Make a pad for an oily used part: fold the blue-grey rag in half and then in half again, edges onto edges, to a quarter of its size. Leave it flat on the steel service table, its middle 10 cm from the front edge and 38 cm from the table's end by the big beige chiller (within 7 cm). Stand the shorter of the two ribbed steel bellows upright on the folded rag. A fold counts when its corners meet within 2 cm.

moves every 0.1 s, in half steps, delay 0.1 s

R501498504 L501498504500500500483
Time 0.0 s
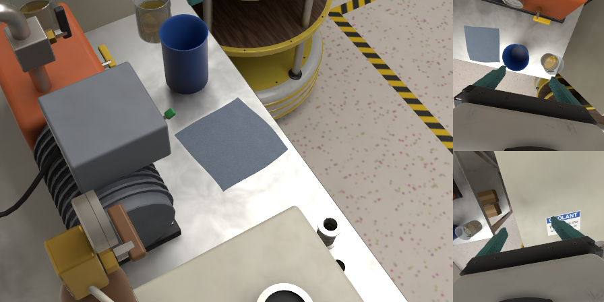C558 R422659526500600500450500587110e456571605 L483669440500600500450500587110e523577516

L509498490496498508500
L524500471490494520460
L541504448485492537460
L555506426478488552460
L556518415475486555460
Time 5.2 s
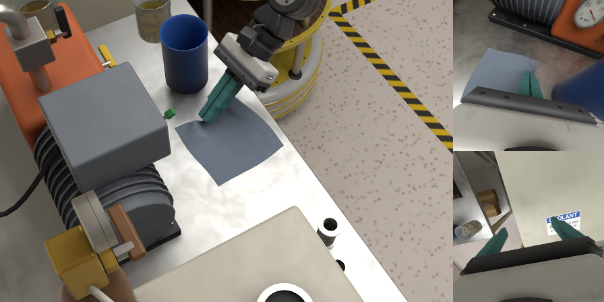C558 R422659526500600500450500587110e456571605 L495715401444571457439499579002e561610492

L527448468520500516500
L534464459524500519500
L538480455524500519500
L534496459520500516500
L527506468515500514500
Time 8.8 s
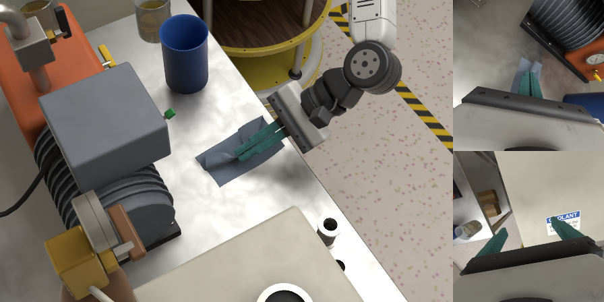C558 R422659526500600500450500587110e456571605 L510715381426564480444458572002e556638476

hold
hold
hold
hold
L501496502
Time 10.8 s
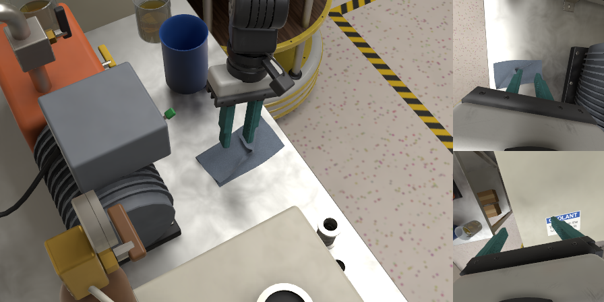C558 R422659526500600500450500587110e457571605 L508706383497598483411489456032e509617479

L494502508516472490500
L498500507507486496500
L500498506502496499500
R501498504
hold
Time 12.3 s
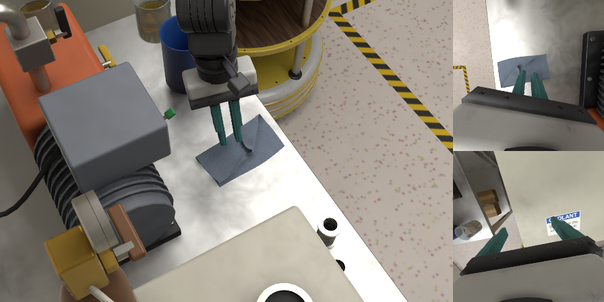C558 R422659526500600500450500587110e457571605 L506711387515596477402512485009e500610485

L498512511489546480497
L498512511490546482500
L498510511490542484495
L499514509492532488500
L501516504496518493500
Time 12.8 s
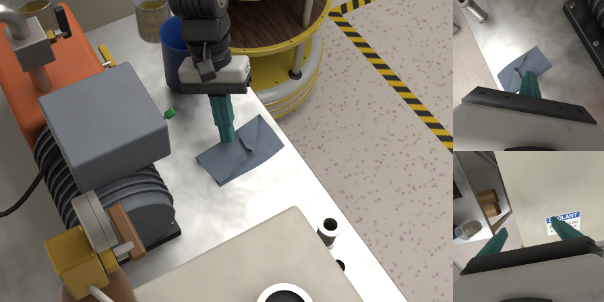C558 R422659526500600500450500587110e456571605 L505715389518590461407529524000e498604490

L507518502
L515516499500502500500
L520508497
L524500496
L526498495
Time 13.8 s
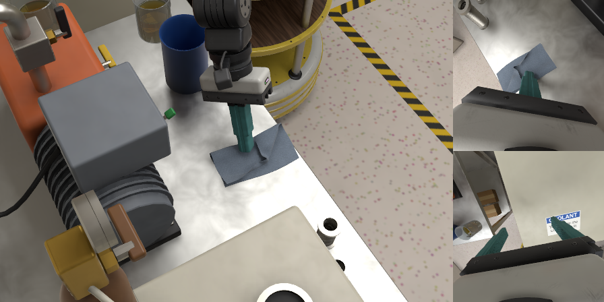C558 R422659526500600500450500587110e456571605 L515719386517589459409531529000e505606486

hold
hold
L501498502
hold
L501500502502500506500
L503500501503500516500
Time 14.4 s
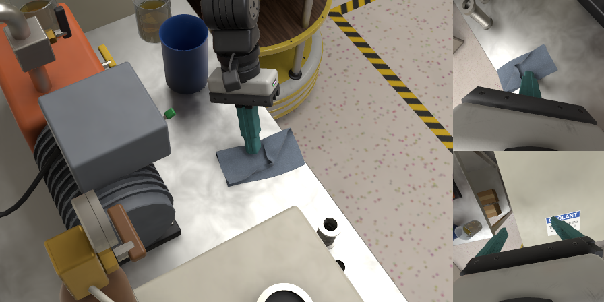C558 R422659526500600500450500587110e456571605 L517719386516590459409529529000e507606486

L503500501507500525500
L503502503510500528500
L501500502508500525513
L501498502
hold
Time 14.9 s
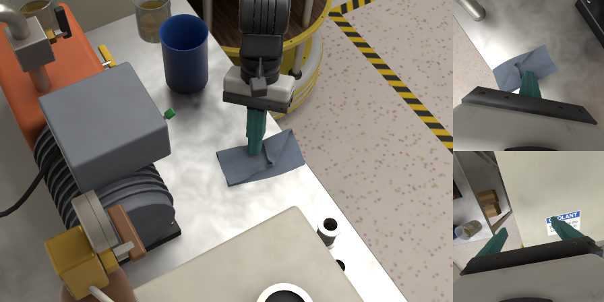C558 R422659526500600500450500587110e456571605 L517719385498594465405509529000e521607484

hold
L501498502
L501498502
L501498504498500501507
hold
L501498502500500500500
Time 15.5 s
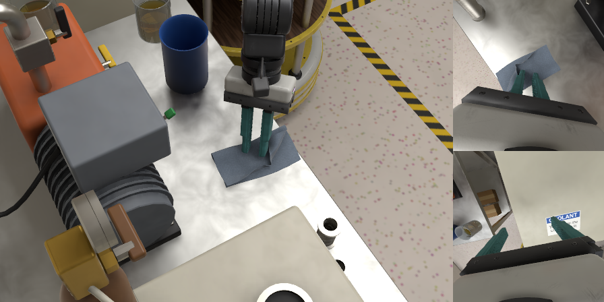C558 R422659526500600500450500587110e456571605 L517719386498593464405509530020e522607484

hold
L501498502500500500508
hold
hold
hold
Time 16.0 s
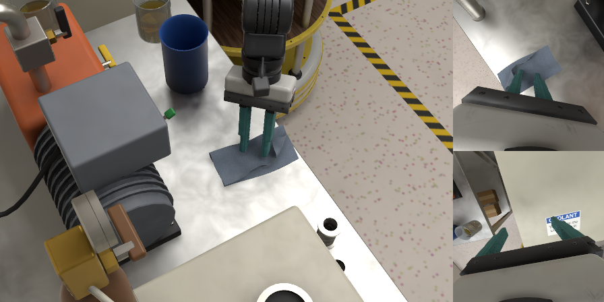C558 R422659526500600500450500587110e456571605 L517719385498594465405509530028e522607484

L501498502500500500508
hold
hold
hold
L501498504500500500508
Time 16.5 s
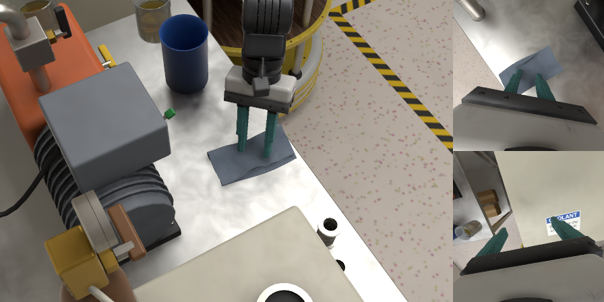C558 R422659526500600500450500587110e456571605 L517719385497594465405509530036e522607484

hold
hold
hold
L501498502500500500508
hold
hold
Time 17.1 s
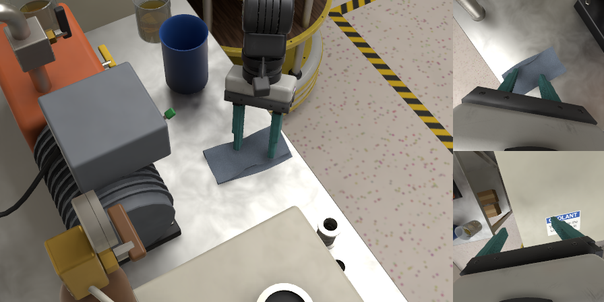C558 R422659526500600500450500587110e456571605 L517719385497594465405508530052e522607484

hold
L501498502498500501508
hold
L501498504499500498500
hold
hold
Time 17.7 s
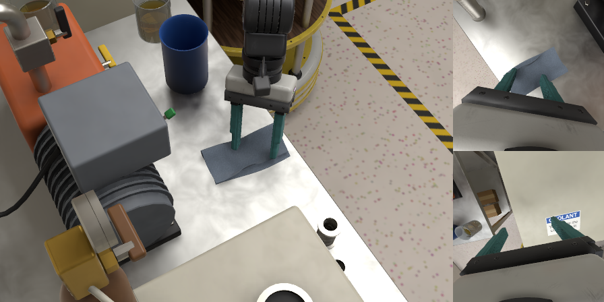C558 R422659526500600500450500587110e456571605 L517718386498594465405509530060e522607484

L501498502
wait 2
L501478502
L499460503501498502494
L494458502505482502500
L489470499512464504485
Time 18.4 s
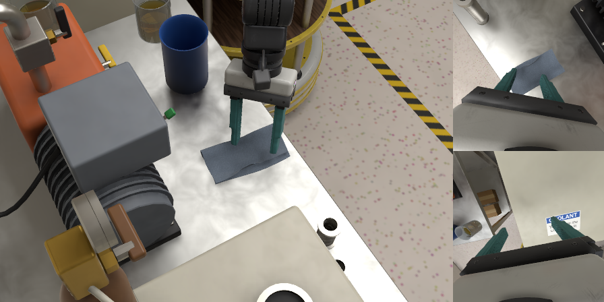C558 R422659526500600500450500587110e456571605 L517712386499594466403507524054e521604485

L480478498520448508500
L480480496522438509492
L480480498522436509500
L481482500520442508496
L485486501515456506500
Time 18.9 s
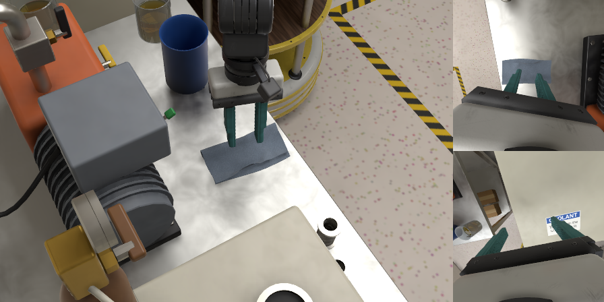C558 R422659526500600500450500587110e457571605 L511707384504599486404500471033e511616479

L492490501511470502500
L496494501505486502500
L499498503501496502500
hold
hold
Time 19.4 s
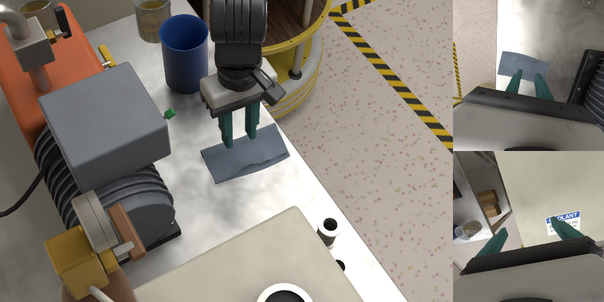C558 R422659526500600500450500587110e457571605 L510706384503600492410500457033e511621476

L510516505500500500508
L517534507500500500512
L516542505
L512538504
L506532504
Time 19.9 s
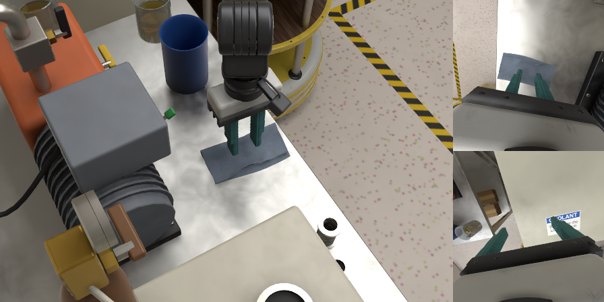C558 R422659526500600500450500587110e456571605 L513715385504600492410500457045e512624475

L501526504
L501520502
L501512502500502500491
hold
L501500504
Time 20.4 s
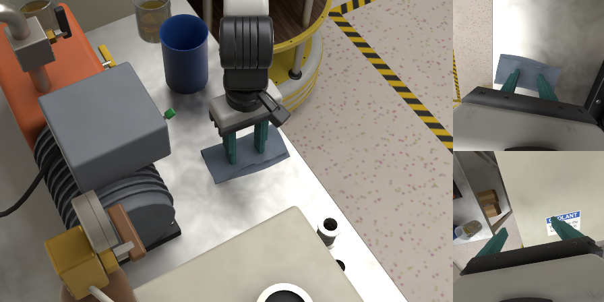C558 R422659526500600500450500587110e456571605 L513720384504600492409500458045e512626474

hold
hold
hold
L501500504500500500490
hold
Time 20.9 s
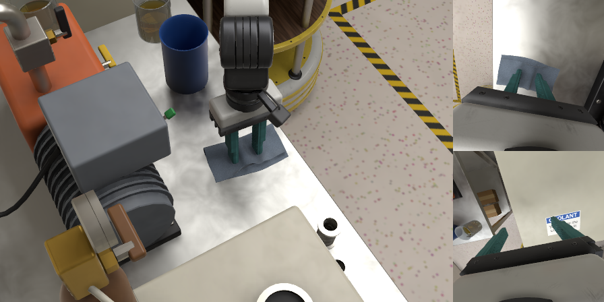C558 R422659526500600500450500587110e456571605 L513720385504600492409500458026e512626474

hold
hold
L501498502500498500490
L501498502500498500490
hold
L501500504
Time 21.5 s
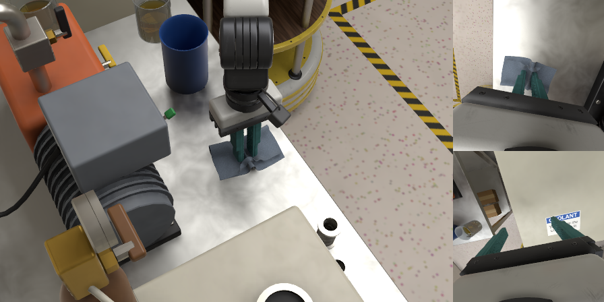C558 R422659526500600500450500587110e456571605 L513720384504600492409500458016e512626474

L501500504498500501493
hold
hold
hold
hold
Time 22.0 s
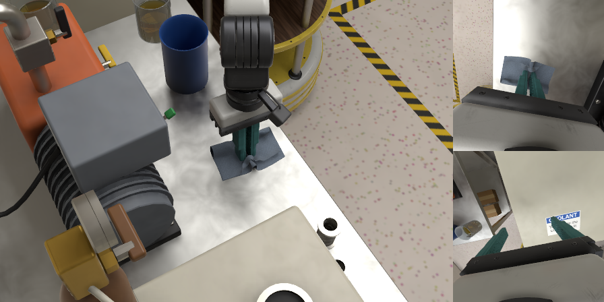C558 R422659526500600500450500587110e456571605 L513720385503600492409500458009e512625475

hold
L501500504500500500495
hold
L501496504499500503500
L501476502493500515500
L501452502487500530500
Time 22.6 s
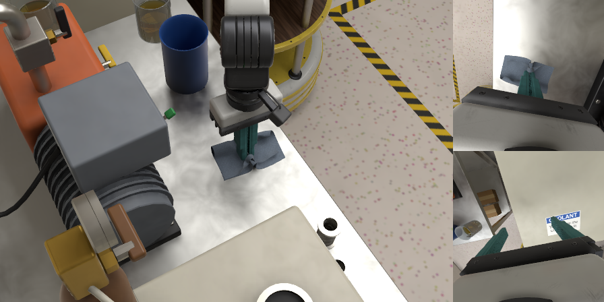C558 R422659526500600500450500587110e456571605 L513719385501600491409497458003e514622476

L497440503480502541490
L487444500478502548500
L473458495475500555500
L459476491473500562500
L451484487471500563500
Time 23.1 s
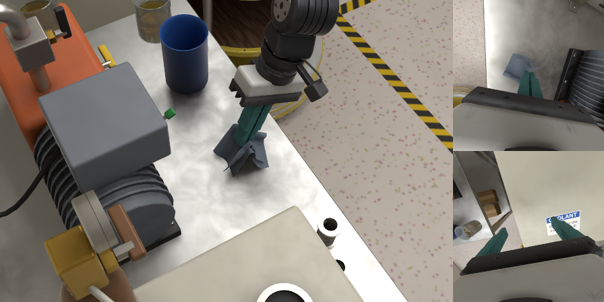C558 R422659526500600500450500587110e456571605 L509707384460587472420452463002e536610483

L447488487471500563500
L447490487471500565500
L451488487471500563500
L458488489473500556500
L465490491478500546500
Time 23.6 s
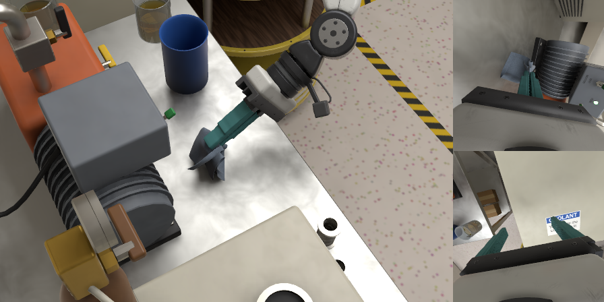C558 R422659526500600500450500587110e456571605 L496705380424548456456412480002e559624483

L482492496486500528500
hold
L499496503499500503500
hold
L501498502
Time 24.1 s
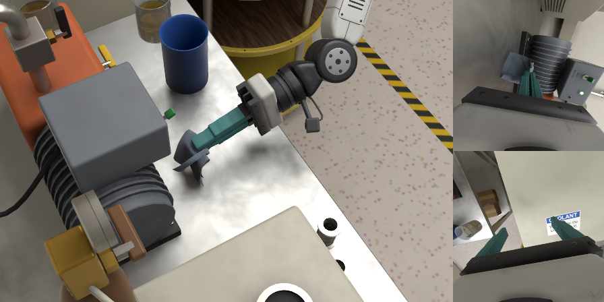C558 R422659526500600500450500587110e456571605 L491704378416526452476403489002e568637482

hold
L501498504
hold
hold
hold
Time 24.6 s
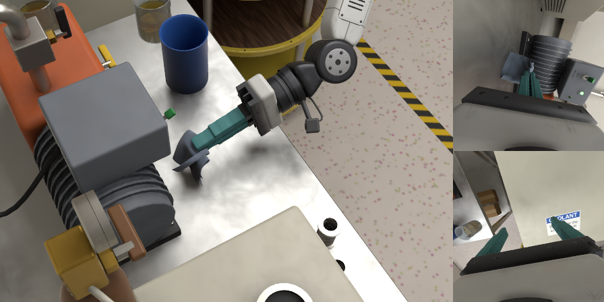C558 R422659526500600500450500587110e456571605 L491704378416526452476403489002e568637482

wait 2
L512504498520500510500
L524508496540500518500
L528508501533500516500
L530508509518500509500
L532506514508500504500
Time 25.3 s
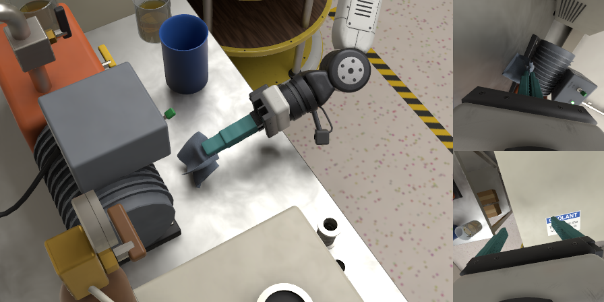C558 R422659526500600500450500587110e456571605 L497707378414527458487406467002e565639480

L534504518
L534502518
L534500518
L531500517
L530500515
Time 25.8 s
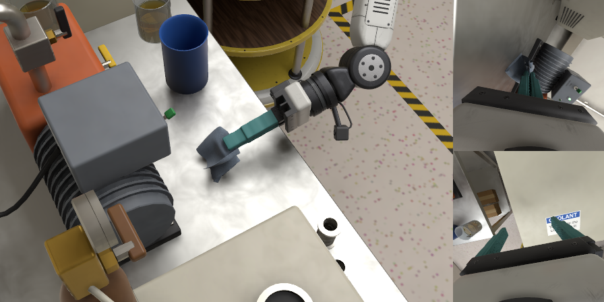C558 R422659526500600500450500587110e456571605 L506708382414527458487407467002e570639483

L518500511
hold
hold
hold
L507486508497498484500
L513476513495496466500
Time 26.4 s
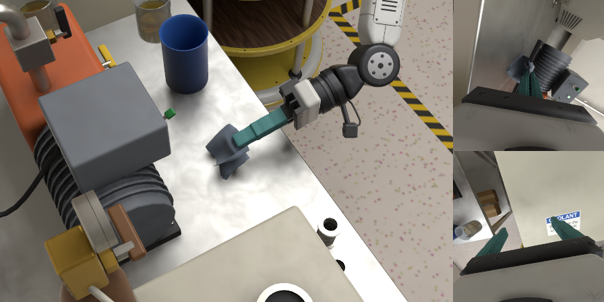C558 R422659526500600500450500587110e456571605 L508708383414528458486407467002e571635485

L515468514493496454500
L516468516493498448500
L525474523503498446500
L531480529512498449500
L537488534519500451500
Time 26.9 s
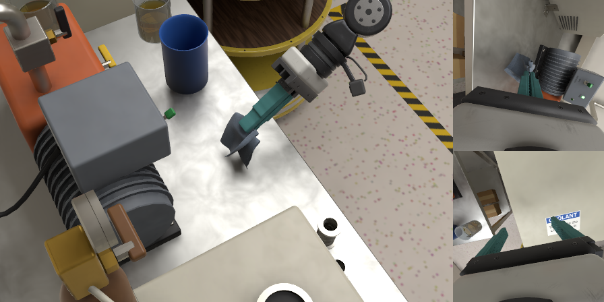C558 R422659526500600500450500587110e456571605 L514701388435562455447421468002e557607492

L542492536526500451500
L545494538529500450500
L545494539529500450500
L548496543528500452500
L552496546526500453500
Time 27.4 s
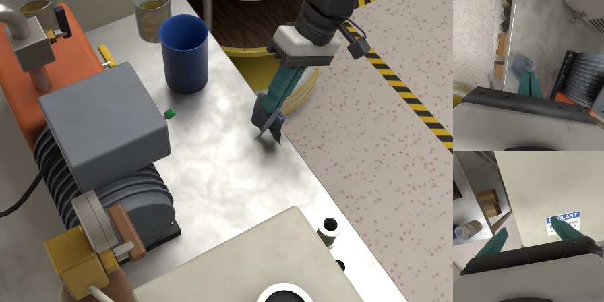C558 R422659526500600500450500587110e456571605 L525700397471592473420461455002e535596494

L557498550525500456500
L557502550524500458500
L548512543521500463500
L532524531517498471500
L515540518510500480500
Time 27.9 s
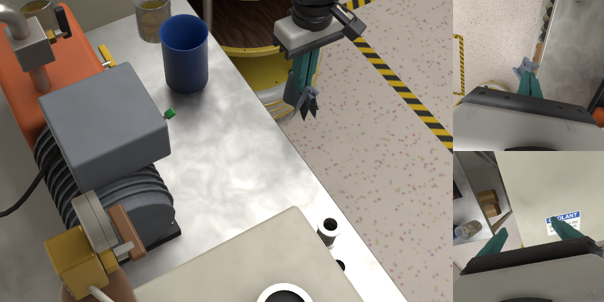C558 R422659526500600500450500587110e456571605 L539701409507600493413503451002e523596492

L500548506506500485500
L487544498503500490500
L476532491501500491500
L465518484499500492500
L457508479500500494500
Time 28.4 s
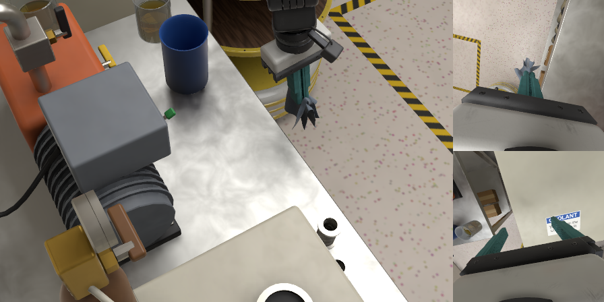C558 R422659526500600500450500587110e456571605 L536712408518598498414515451002e515603487

L456500477500502494500
L456498477500502494500
L454500478500500494500
L454502478500500494500
L459502478500500494500
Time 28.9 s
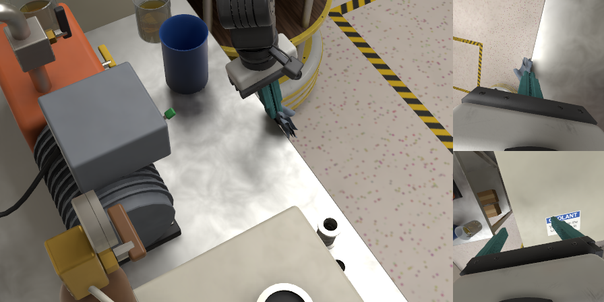C558 R422659526500600500450500587110e456571605 L524713401524597498415520452002e507611483

L461504479498500494500
L464504481498502494500
L462504481499502496500
L464504481499500496500
L469504483499500496500
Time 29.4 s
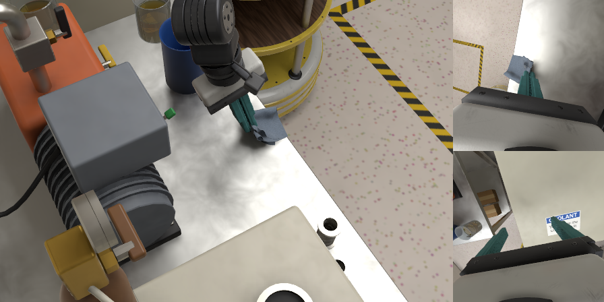C558 R422659526500600500450500587110e457571605 L513714395529596497416524452002e500620479

L480502492
hold
L501498504500500500500
hold
hold
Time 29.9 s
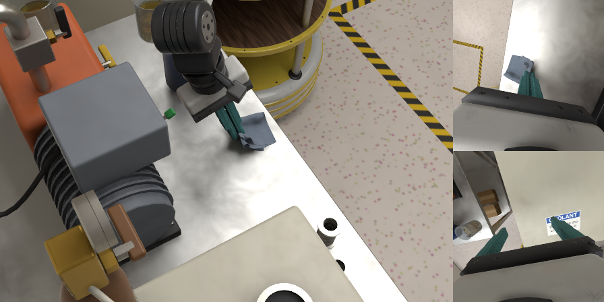C558 R422659526500600500450500587110e457571605 L509715393530595497416525452002e498623478

L494504502
L489508499499500503500
L484510497
L484508497499500503500
L482506498499500503500
L483504500497500503500
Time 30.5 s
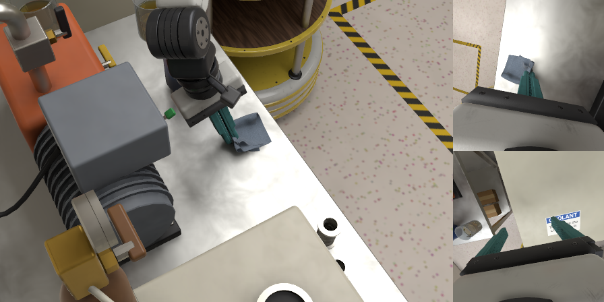C558 R422659526500600500450500587110e456571605 L505718392529596497416524452002e497626477

L490500501
hold
L503498501
hold
hold
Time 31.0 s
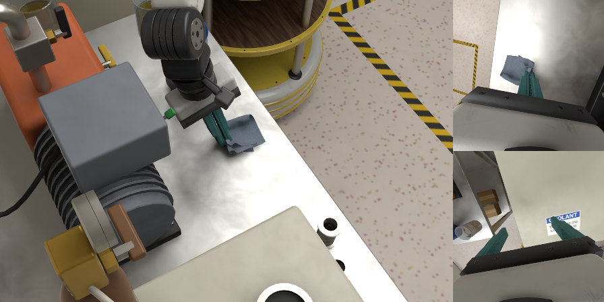C558 R422659526500600500450500587110e457571605 L504718391528596496415522452002e497626477

L498482501500518500500
L497466497500534500500
L497468497501544497500
L497480497503552497500
L499488496503556497500
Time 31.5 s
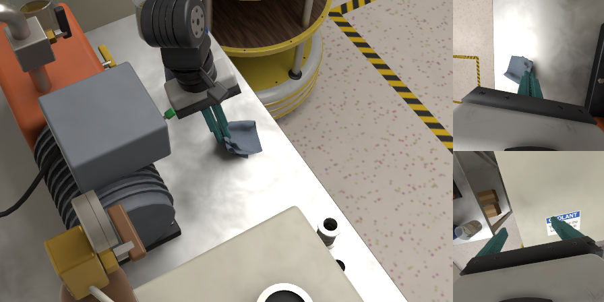C558 R422659526500600500450500587110e456571605 L503713390527596489406523476002e498618480

L501490497501556496500
L500492500501556496500e522474509
L497492499502556495500
L501492497502556493500
L502494499500556494500
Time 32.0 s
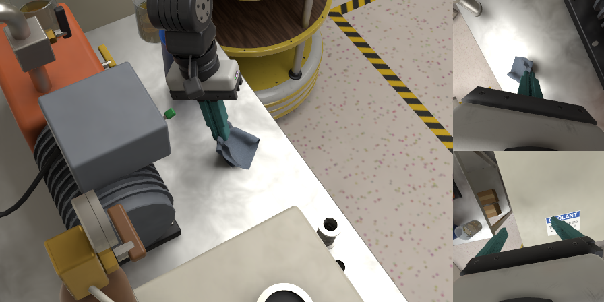C558 R422659526500600500450500587110e456571605 L503712388522595478408528529002e504611483

L502496499497554492500
L504498499495554491500
L502496499495556491500
L504496499497556492500
L504498499495554491500
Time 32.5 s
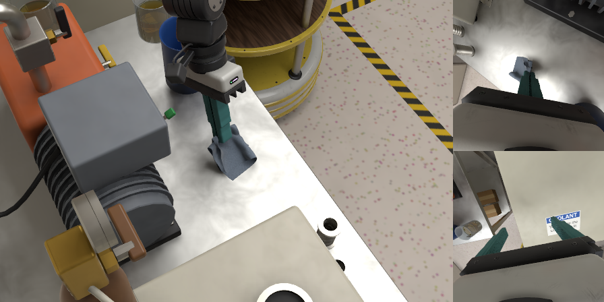C558 R422659526500600500450500587110e456571605 L503711387514593465439536570002e511604486

L504498501491554492500
L503496503485552493500
L505496502477550495500
L503498503473550496500
L505496502472550497500
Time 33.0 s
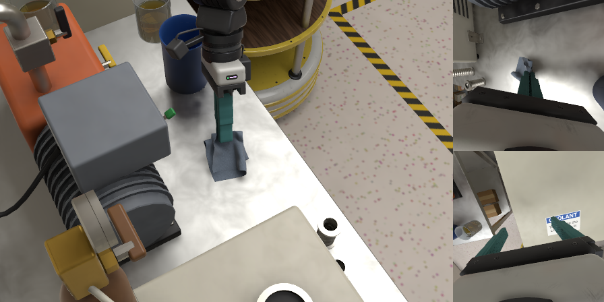C558 R422659526500600500450500587110e456571605 L504711387500586449482550585002e520598491

L505498502472548497500
L503498503470548500500
L504500505468546507500
L507500508466544512500
L508500510465544514500
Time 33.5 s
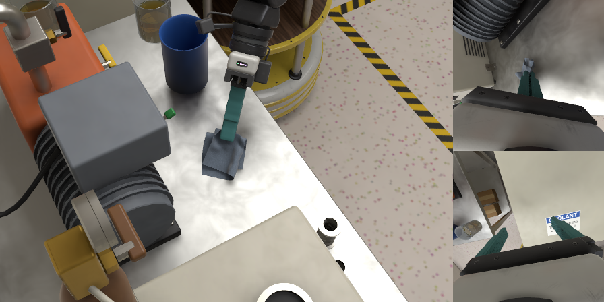C558 R422659526500600500450500587110e456571605 L505712387473568432517573567002e536599491

L506500511463542515500
L510502516467532515500
L511504520472522516500
L513506521474512515500
L517508524475504515500
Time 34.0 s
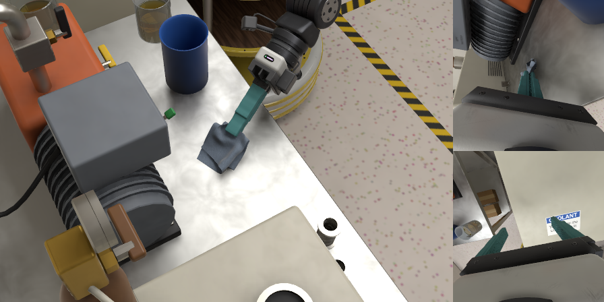C558 R422659526500600500450500587110e456571605 L507713391444541428522591535002e551611487

L517508524475500515500
L514506523477498514500
L510504516486500509500
hold
L501498502500500500500
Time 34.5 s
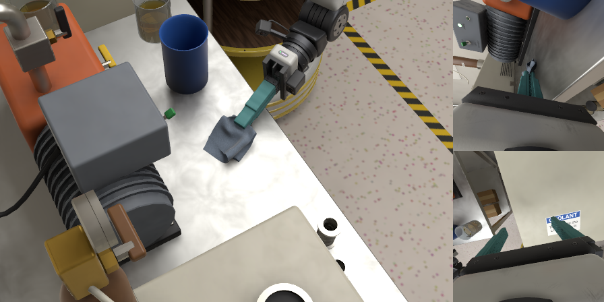C558 R422659526500600500450500587110e456571605 L510715396440522423512598518002e557619484

hold
hold
L501498502500500500516
hold
hold
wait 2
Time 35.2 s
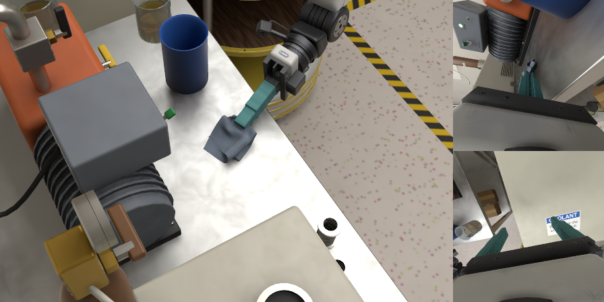C558 R422659526500600500450500587110e456571605 L510715396441522423512597519018e557619484

hold
L504498505502500499500
L510496516509500495500
L515492526517500488505
L515488526523500486500
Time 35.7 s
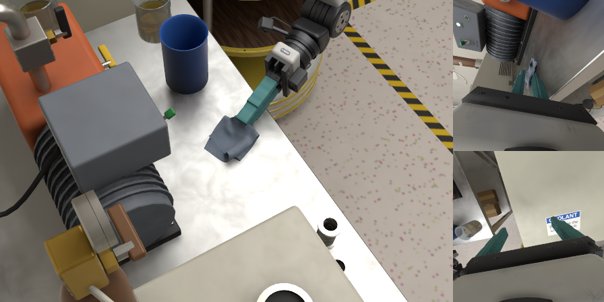C558 R422659526500600500450500587110e456571605 L512715398441528424515596524018e556617485

L513486525525500485513
L509480520531500481500
L505472513538502476514
L502470506538502474500
L501472502536500475500
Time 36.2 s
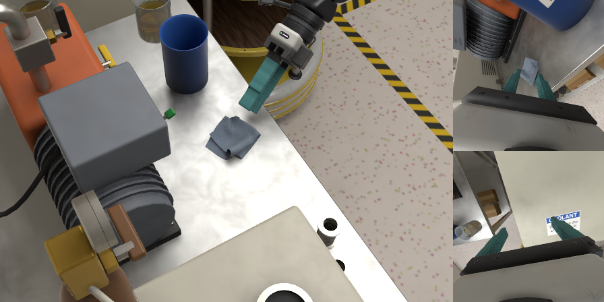C558 R422659526500600500450500587110e456571605 L514709403450562439533578552040e546596497

L494476496535498478511e427470508
L488482489535498478500e399488490
L481486488536500477510e391504478
L476488485540500476500
L475488483543500472507
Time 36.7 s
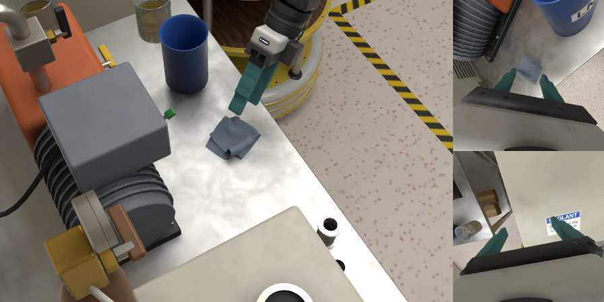C558 R422659526500600500450500587110e456571605 L510704399467587465547548574061e522594494

L478490486540500474500
L482492491533500478500e426564458
L489496498521500487500e450546473
hold
hold
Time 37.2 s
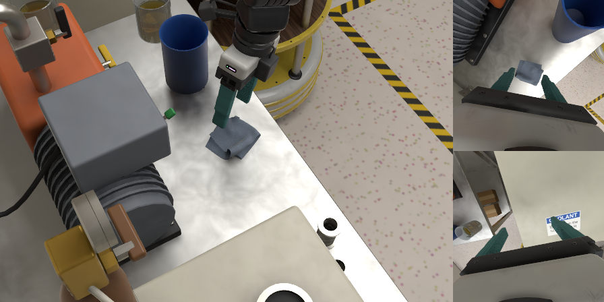C558 R422659526500600500450500587110e457571605 L506702396482597487553521583068e507605487

hold
L498500501501486502496
L497504497501470502489
L494508494499456503500
L490510491499444503480
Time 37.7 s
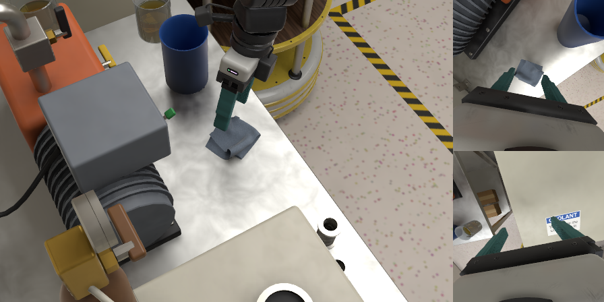C558 R422659526500600500450500587110e456571605 L505704395483597484534521592068e504605487

L490512491499434504500
L488514489499430504486
L490512489499430504500
L490512489499430504492
L490512489501430504500e454530497
